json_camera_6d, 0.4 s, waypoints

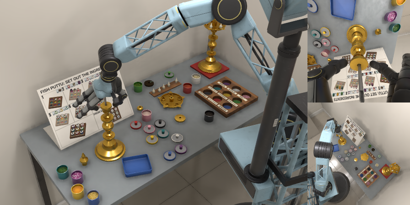R -204 15 1606, -15 64 75, -92 20 -35, 61, tips 0 -43 168, 30 122 160, 0 41 169, -30 122 159. Base. Camera 1284, 0 -78 -63
{"arm": {"position": [-0.204, 0.015, 1.606], "rotation": [0.372, 0.743, -0.557, -0.916, 0.197, -0.349], "gripper": 0.061, "thumb": [0.000, -0.043, 0.168], "index": [0.030, 0.122, 0.160], "middle": [0.000, 0.041, 0.169], "ring": [-0.030, 0.122, 0.159]}, "base": [0.000, 0.000, 0.000]}

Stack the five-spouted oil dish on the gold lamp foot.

{"arm": {"position": [-0.218, -0.034, 1.644], "rotation": [0.358, 0.719, -0.595, -0.926, 0.190, -0.327], "gripper": 0.052, "thumb": [0.000, -0.037, 0.159], "index": [0.030, 0.125, 0.157], "middle": [0.000, 0.036, 0.162], "ring": [-0.030, 0.125, 0.157]}, "base": [0.000, 0.000, 0.000]}
